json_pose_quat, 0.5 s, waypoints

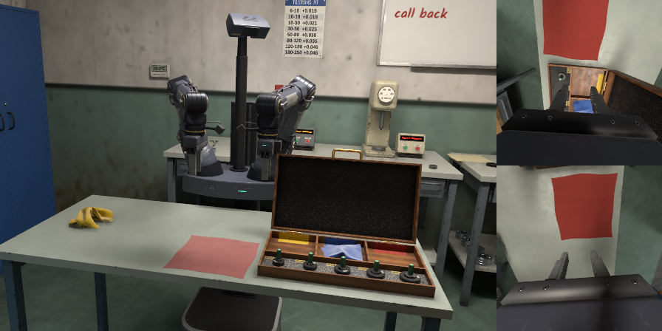R 583 -23 282, 0 1 -100, 100 0 0, 42. L 579 215 286, 0 0 -100, -100 0 0, 42. Base. Camera 1861 392 636, -95 -18 -24, -19 98 3
{"right": {"position": [0.583, -0.023, 0.282], "rotation": [0.002, -0.708, -0.706, -0.002], "gripper": 0.042}, "left": {"position": [0.579, 0.215, 0.286], "rotation": [0.001, 0.707, -0.707, -0.001], "gripper": 0.042}, "base": [0.000, 0.000, 0.000]}

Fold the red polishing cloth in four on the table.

{"right": {"position": [0.584, -0.022, 0.282], "rotation": [0.001, -0.708, -0.706, -0.001]}, "left": {"position": [0.580, 0.215, 0.286]}, "base": [-0.002, -0.039, 0.000]}
